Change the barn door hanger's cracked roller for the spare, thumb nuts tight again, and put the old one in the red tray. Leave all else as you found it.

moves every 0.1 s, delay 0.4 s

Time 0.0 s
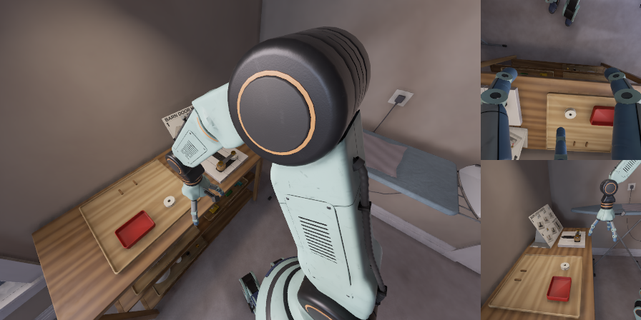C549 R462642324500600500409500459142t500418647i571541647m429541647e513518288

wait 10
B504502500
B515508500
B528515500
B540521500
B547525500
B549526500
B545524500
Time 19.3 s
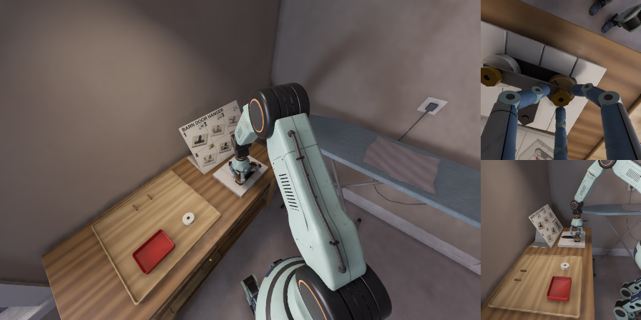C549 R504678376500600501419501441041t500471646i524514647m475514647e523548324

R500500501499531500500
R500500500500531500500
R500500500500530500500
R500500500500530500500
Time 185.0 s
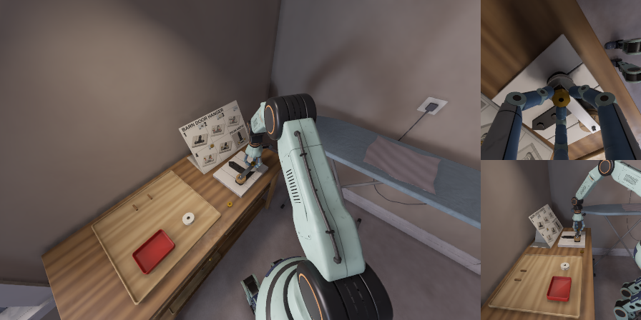C549 R521678397501600500467500406030t500478647i520512647m481512647e532558333

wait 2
R500500500500506500500
R500500500500518500500
R500500500500527500500
R500500500500531500500
R500500500500531500500
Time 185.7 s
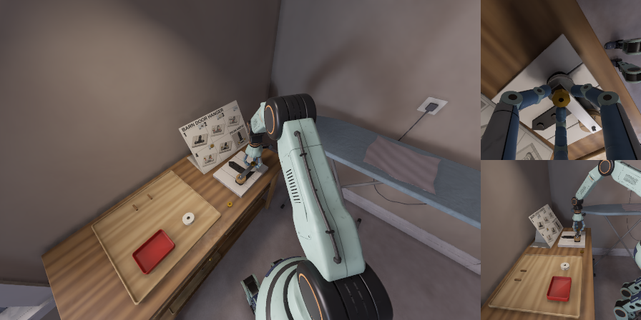C549 R521678397501600500467500406037t500474647i523513646m477513647e532558333

R500500500500531500500
R500500500500531500500
R501500500500531500500
R501500500500530500500
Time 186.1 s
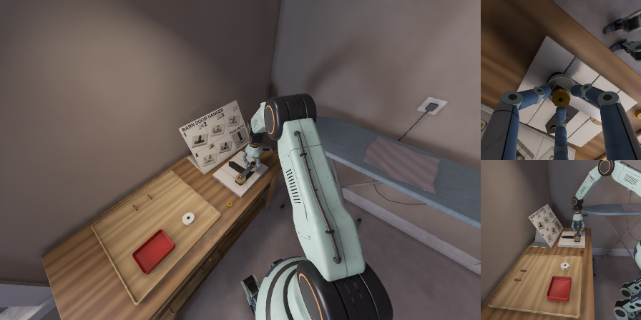C549 R521678397501600499436500423037t500474647i523513646m477513647e532558334

R500500500500530500500
R500500500500531499500
R500500500500531499500
R500500500500530500500
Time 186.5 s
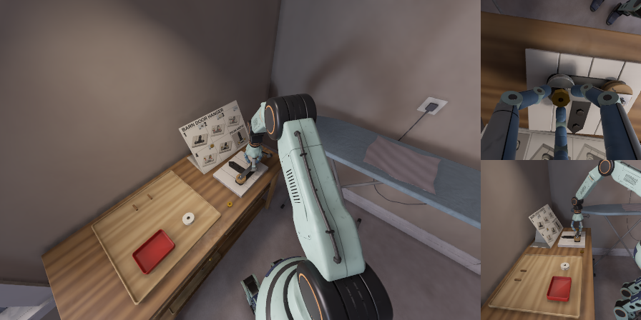C549 R522678397501600499408500460037t500474647i523513646m477513647e533558334

R500500500500531500500
R500500500500531500500
R500500500500531500500
R500500500500531500500
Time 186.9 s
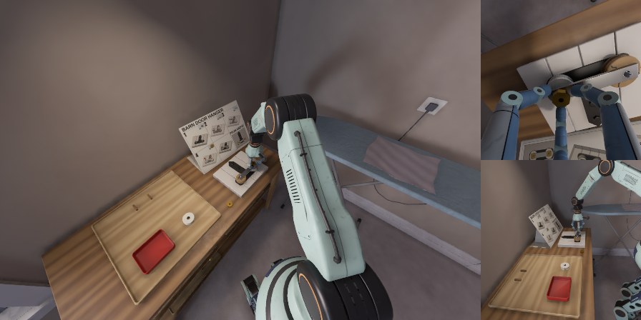C549 R522678397501600499400501505037t500474647i523513646m477513647e533558334

R500500500500531500500
R500500500500531500500
R500500500500531500500
R500500500500530500500
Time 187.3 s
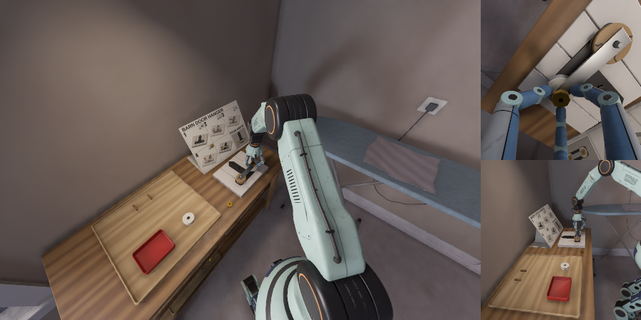C549 R522678397500600499413501549037t500474647i523513646m477513647e533558334

R500500500501531500500
R500500500501531500500
R500500500500531500500
R500500500500530500500
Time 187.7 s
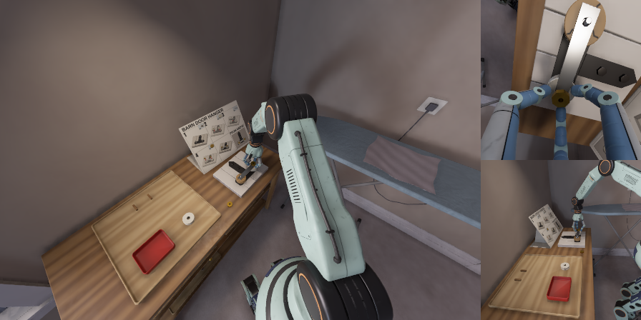C549 R522678397500600499445501583037t500474647i523513646m477513647e533558334

R500500500500530500500
R500500500500531500500
R500500500500525500500
R500500500500513500500
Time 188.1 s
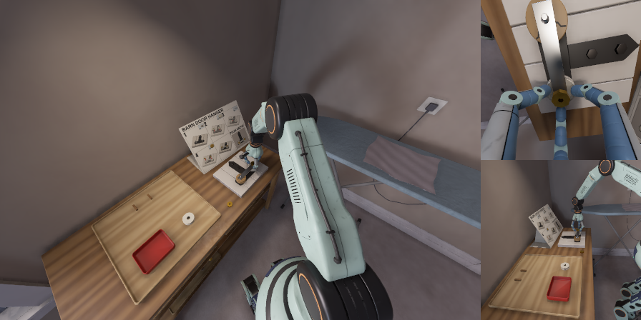C549 R522678397500600500488500599037t500474647i523513646m477513647e533557334

hold
hold
hold
hold
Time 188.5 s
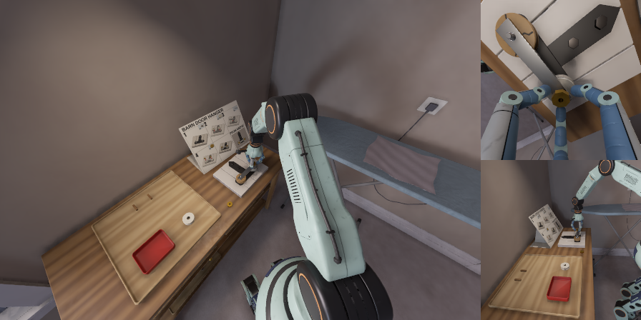C549 R522678397499600500530500595037t500474647i523513646m477513647e533557333

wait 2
Rt500505500i496498500m504497500
hold
Rt500505500i496497500m504497500
Rt500505500i496497500m505498500
Rt500505500i496497500m505498500
Rt500501500i500499500m501500500
